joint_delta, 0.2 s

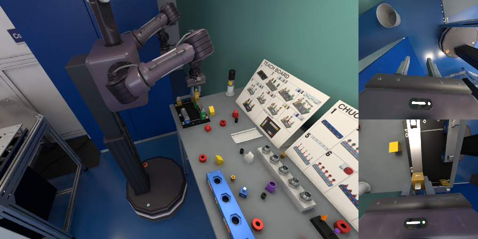R joints 108 -1 -112 92 -68 17 92, 419 67 116, 0 0 -100, -100 -2 0, 27. L joints 115 3 106 108 65 18 -48, 322 534 142, -1 0 -100, -43 -90 0, 46. Torso joints 792. Base. Camera 180 -795 707, 10 74 -66, 97 -22 -11

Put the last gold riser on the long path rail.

R495499497499503494499473 B500500500
